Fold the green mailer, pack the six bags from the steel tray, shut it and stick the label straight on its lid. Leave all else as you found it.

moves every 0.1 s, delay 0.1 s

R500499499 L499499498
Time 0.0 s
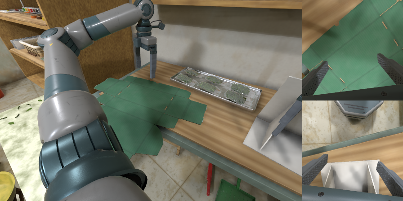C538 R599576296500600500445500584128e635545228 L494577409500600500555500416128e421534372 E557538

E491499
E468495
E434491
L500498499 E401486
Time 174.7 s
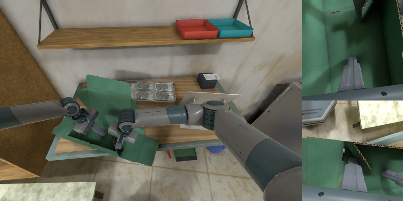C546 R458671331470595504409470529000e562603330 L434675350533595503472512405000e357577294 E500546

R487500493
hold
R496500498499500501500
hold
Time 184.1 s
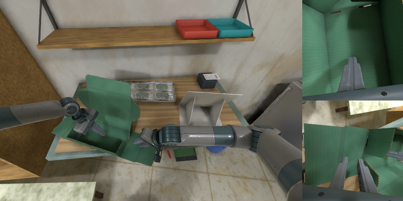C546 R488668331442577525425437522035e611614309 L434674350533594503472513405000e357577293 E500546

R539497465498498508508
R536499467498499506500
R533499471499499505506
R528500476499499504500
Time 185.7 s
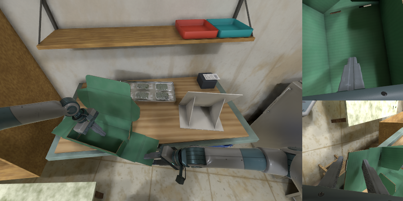C546 R499677316432571521433429522050e628618291 L434675351533595503472512405000e357577294 E500546

hold
hold
hold
R498498501
R495495501
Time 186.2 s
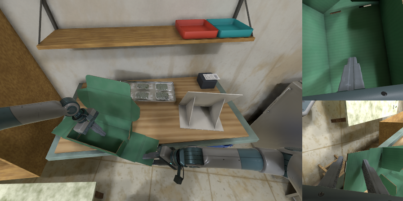C546 R498678316432571521433429522050e627619291 L434675351533595503472513405000e357577294 E500546

R495492501
R497489501
R499486500
R500483500
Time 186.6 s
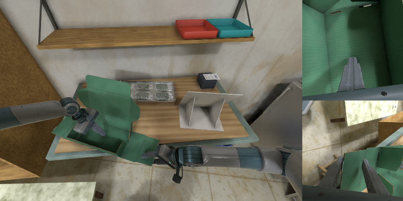C546 R497675317432571521433429522050e626619292 L434675351533595503472513405000e357577294 E500546

R499482500
R498480501500500500495
R497478502
R496477502500500501493 L503511498
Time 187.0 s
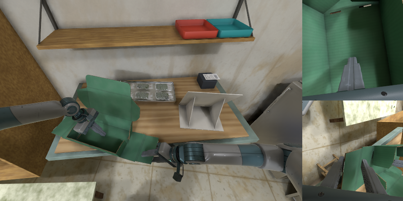C546 R496668317433571522433429522045e626616295 L434675351532595503472513405000e357577294 E500546

R496477503
R495478503500500500492
R494478503e494490516
R492479503500500500492e493491516
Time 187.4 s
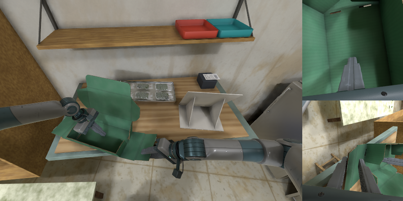C546 R495661318432570522433429522030e625614298 L434675351533595503472513405000e357577294 E500546

R491480503e492492516
R491481502499499500493e491495514
R491482502e491496513
R491484502500500500495e491496512
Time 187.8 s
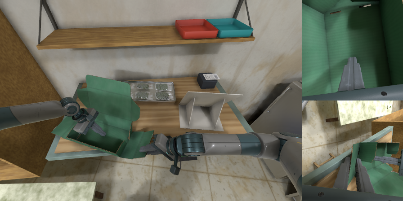C546 R492655318432571521433429522015e623612302 L434674351533595503472512405000e357577294 E500546

R491487502e491497510
R492490502500500500490e492498509
Re495499505
R498498501
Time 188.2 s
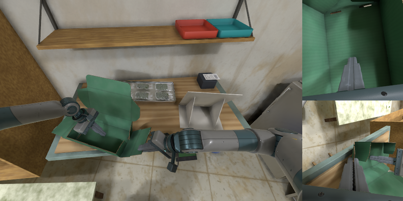C546 R489651319433571521432429522002e619611306 L434675351533595503472513405000e357577294 E500546

hold
R500500500500500501500
hold
hold
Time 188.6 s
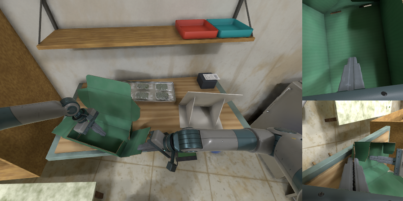C546 R489651319433571521432429521002e619611306 L434675351533594503472513405000e357577294 E500546

hold
R499499501499500498500
R497498501498500495500
R495497502496500490500
R494496502495500486500
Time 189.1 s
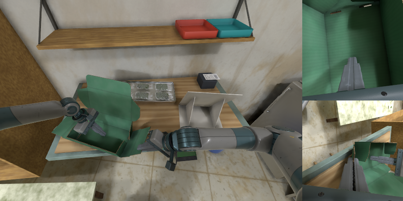C546 R489650319436574520429433523002e615610310 L434675351533594503472513405000e357577294 E500546

R492495503494500483500
R491495503494500481500
R491496503493500480500
R490496504493500480500
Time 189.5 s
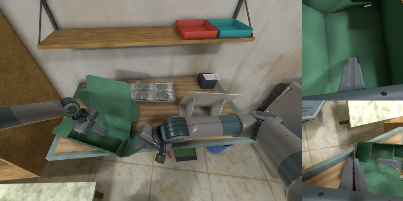C546 R487649320450585515419448526002e605605319 L434675351533594503472513405000e357577294 E500546

R491497504493500480500
R491497504493500480500
R491498503494500480500
R491498503494500481500
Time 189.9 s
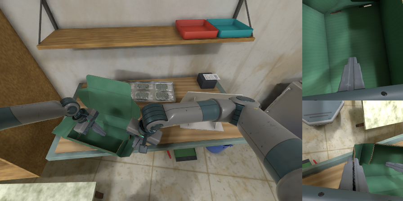C546 R484647321472596508409471529002e587596331 L434675351533594503472513405000e357578294 E500546

R491499503494500481500
R491500503494500481500
R490500504494500480500
R489501504494500480500e446474509
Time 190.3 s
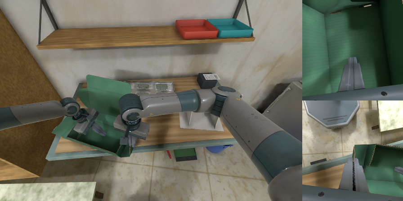C546 R480646322498600500405498530002e565588337 L434675351533594503472513405000e357577294 E500546

R489501504494500480500e446468507
R489502504494500481500e447465505
R490503504494500482500e449467502
R492503503495500484500e452470499
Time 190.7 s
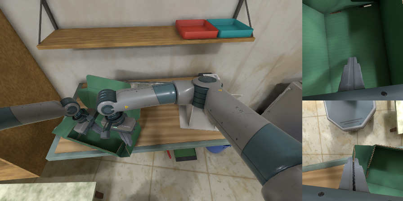C546 R477647323519598493407520529002e551580339 L434675351533594503472513405000e357577294 E500546

R493503503496500487500e460476497
R495502502498500491500e469483496
R497502502499500495500e481490497
R499501501500500498500
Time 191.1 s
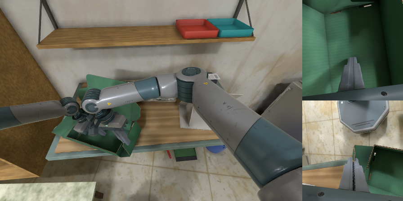C546 R475647324535593488411537528002e535570338 L434674351533594503472513405000e357577294 E500546

hold
hold
hold
R498499501
R496497502
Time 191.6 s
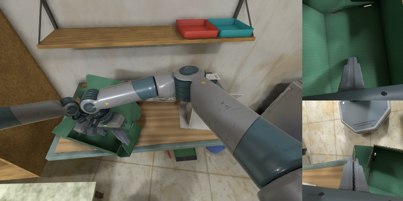C546 R475647324536593488412538528002e534569338 L434674351533594503472513405000e357577294 E500546

R492494503
R489491504
R486490506501500502500
R485490507
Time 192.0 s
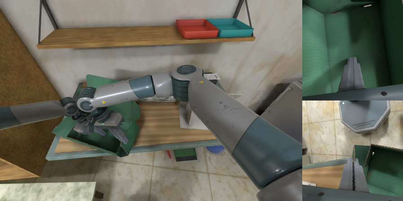C546 R472644325536593488412538528002e531568337 L434674351533594503472513405000e357577294 E500546

R484491507
R484493507501500502500
R485495506502500503500
R486496506
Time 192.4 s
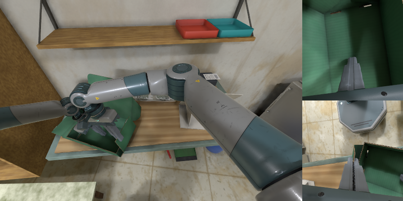C546 R466642327534593488411536528002e527566336 L434674351533594503472513405000e357577294 E500546

R488497505
R491498504501500502500
R494499503
hold
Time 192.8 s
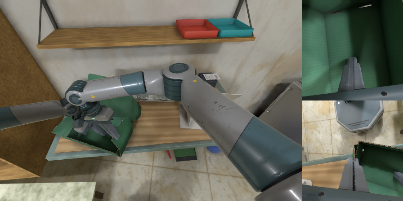C546 R463641328533594488411535528002e525565335 L434674351533594503472513405000e357577294 E500546

hold
hold
hold
R502497501501500502514
R503493501502500503522
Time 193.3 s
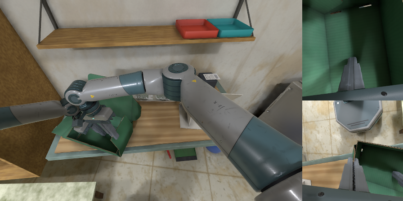C546 R463641328532594489410534528004e525565335 L434674351533594503472513405000e357577294 E500546

R506487500502500505500
R508483498503500507500
R512480498504500510500
R516479498505500513500
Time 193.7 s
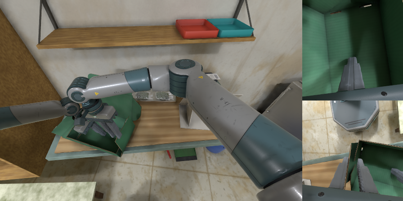C546 R465636327525596492408526529024e532562338 L434674350533594503472513405000e357577293 E500546

R521479498506500515500
R526480497506500517500
R529485497507499518500
R531492496507499519500
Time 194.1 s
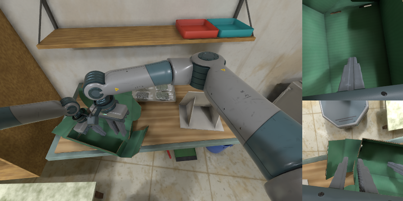C546 R472629327506600500405506530024e551559342 L434674350533594503472513405000e357577293 E500546

R532499496507500519500
R534503496506500518500
R534505496506500518500
R534507496507499518500
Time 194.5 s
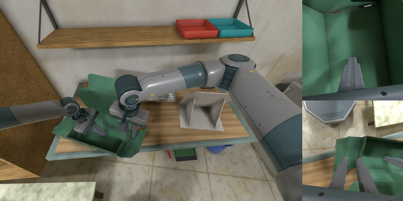C546 R481629326487599508406486529024e569561342 L434674350533594503472513405000e357577293 E500546

R533511495507499519500
R532515495507499519500
R530523495507499519500
R528529496507499518500
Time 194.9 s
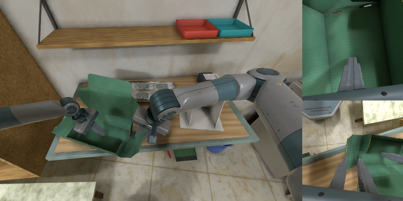C546 R493634324463592516412460526024e600574334 L434674350533594503472513405000e357577293 E500546

R526535496507499517500
R523535497506499516500
R519531496505499513500
R514523497504500510500
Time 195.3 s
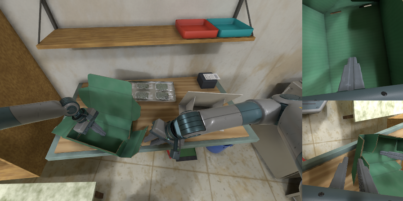C546 R501646323447582522421443521024e620589319 L434674350533594503472513405000e356577293 E500546

R508513498503500506500
hold
hold
hold
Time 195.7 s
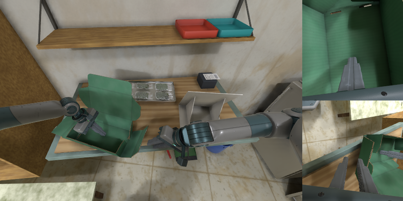C546 R503649323443578524424438520024e626593313 L434674351533594503472513405000e357577293 E500546

hold
R500500500
hold
R499500500
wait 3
R494505502500500501500
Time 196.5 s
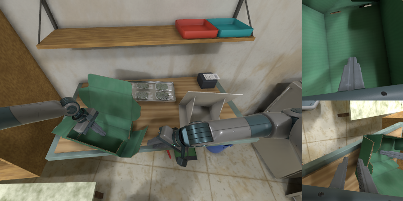C546 R503649323443578524424438520024e625593313 L434674351533594503472513405000e357577293 E500546

R488510503
R483514505500500502500
R482515505
R483516506501500502500
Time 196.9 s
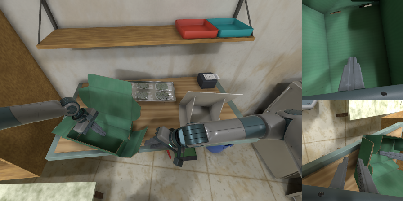C546 R498653324441577524425437520024e622597314 L434674351533594503472513405000e357577293 E500546

R483514506
R484505506
R484495505500500501508e485499511
R483489506e484494513
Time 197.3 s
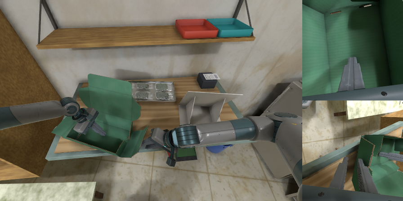C546 R493656326440577524426436519024e618600314 L434674351533594503472513405000e357577293 E500546

R482488506500500500514e482494514
R481490506e481497513
R481493506500500500510e481499512
R481496506e482500511
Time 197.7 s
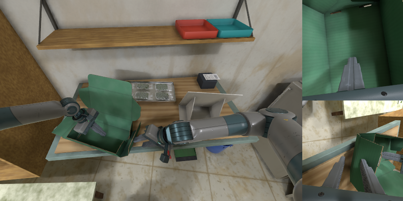C546 R486653328440576524426436519050e611599320 L434675351533594503472513405000e357577294 E500546

R482498507500500500510
R483500506
R483502506500500500509
R483504506
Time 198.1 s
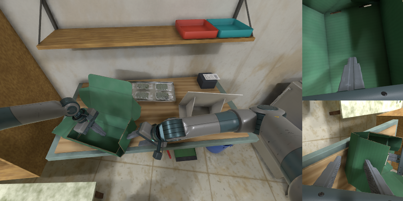C546 R481652330440576524426436519069e606599322 L434675351533594503472513405000e357577294 E500546

R483506506500500500509
R484507506
R486507505
R487507505
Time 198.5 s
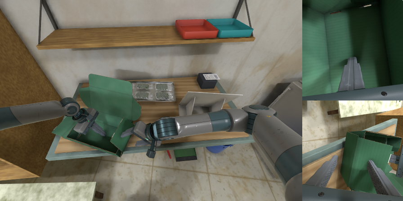C546 R475654332440576524426436519078e599601324 L434675351533594503472513405000e357577294 E500546

R488506504500500500504
R488504504500500499500
R487502504500500498488
R486501503499500497500
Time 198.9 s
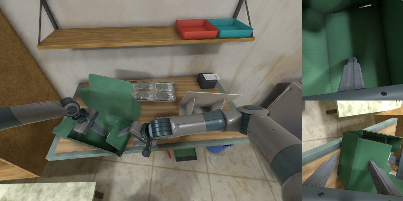C546 R471656333440576524426436519081e596602325 L434675351533594503472513405000e357577294 E500546

R487501503499500496488
R489502503498501494500
R492504502498501492497
R494505502497501490500
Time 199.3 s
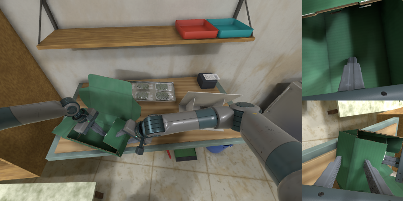C546 R466656335444580523423440521057e588600329 L434675351533594503472513405000e357577294 E500546

R496506501497500490495
R497507501496500489500
R499508500496501488500
R499510500496501487500
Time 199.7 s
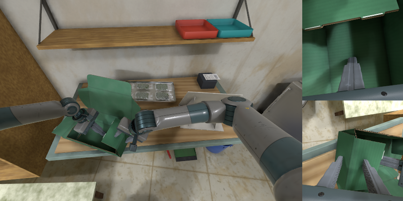C546 R464656335453586520417449523053e580596332 L434675351533594503472513405000e357578294 E500546

R500511499496501486495
R501513499496501486500
R503515499495501485497
R503517499495501485500e468488507
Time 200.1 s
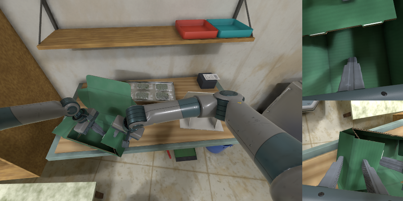C546 R463656336462591518413459525047e573593335 L434675351533594503472513405000e357578294 E500546

R503519499495501485496
R503519499497500487500
hold
hold
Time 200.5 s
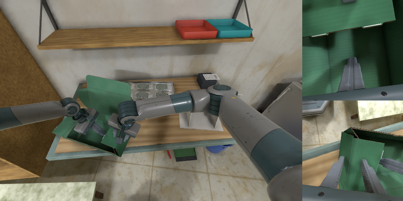C546 R463655336472595515409469527044e565587338 L434675351533594503472513405000e357578295 E500546

hold
hold
hold
hold
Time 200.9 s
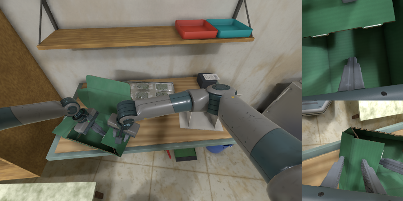C546 R463655336472595515409469527044e565587338 L434675351533594503472513405000e357578294 E500546

hold
hold
hold
hold
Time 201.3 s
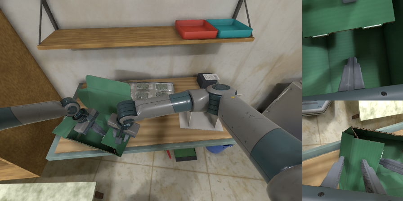C546 R463656336472595515409469527044e565587338 L434675351533594503472513405000e357578294 E500546

hold
hold
hold
hold
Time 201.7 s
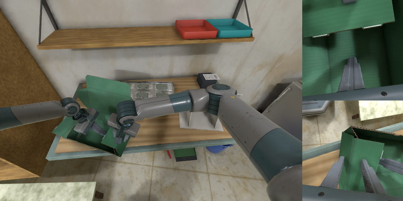C546 R463656336472595515409469527044e565587338 L434675351533594503472513405000e357578294 E500546

hold
hold
hold
hold
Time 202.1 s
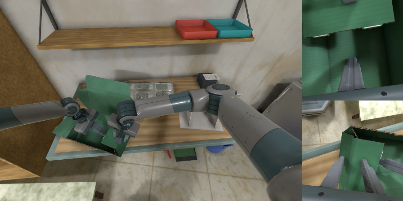C546 R463656336472595515409469527044e565587338 L434675351533594503472513405000e357578294 E500546

hold
hold
hold
hold
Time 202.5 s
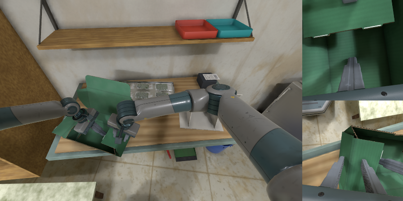C546 R463656336472595515409469527044e565587338 L434675351533594503472513405000e357578294 E500546

hold
hold
hold
hold
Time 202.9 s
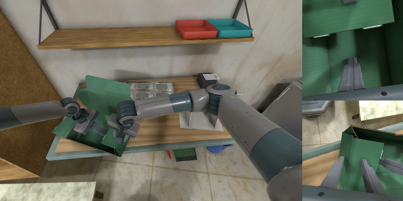C546 R463656336472595515409469527044e565587338 L434675351533594503472513405000e357578294 E500546

hold
R503516499
R503514499
R503511499
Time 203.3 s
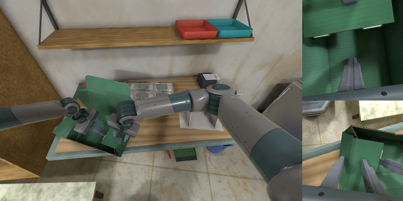C546 R463656336473595515409469527044e565587338 L434675351533594503472513405000e357578294 E500546

R503509499
R503509499
hold
hold
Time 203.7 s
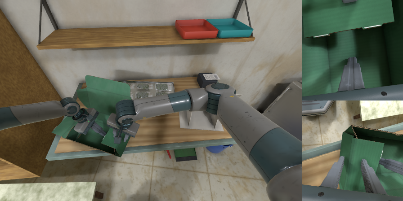C546 R463655336474596515408471527044e564587338 L434675351533594503472513405000e357578294 E500546

R502509498499500497500 L501511496 B501500499
R501509495 L500511493 B503500498
R500510492 L499511489499499500500 B505501496
R499510488499499497500 L498511485 B508501494
